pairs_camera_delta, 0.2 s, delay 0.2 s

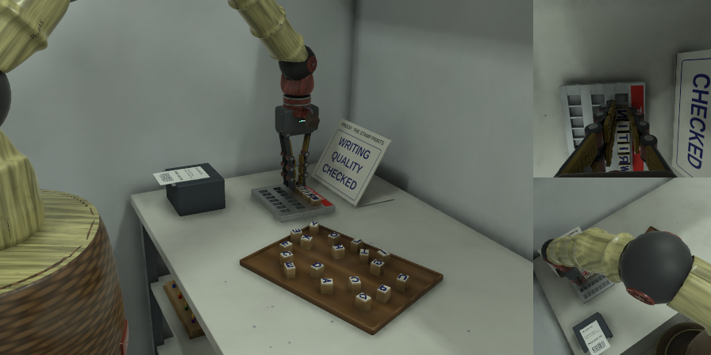R 70 3 1308, 1 93 36, 91 -16 39, 19. Base. Camera 531, 0 -93 -37

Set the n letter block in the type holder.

position x=+0 y=+0 z=+0 rotation rx=-0.1 ry=+0.0 rz=+0.1 grip=+15 | base forward=+0 left=+0 turn_left=+0.0
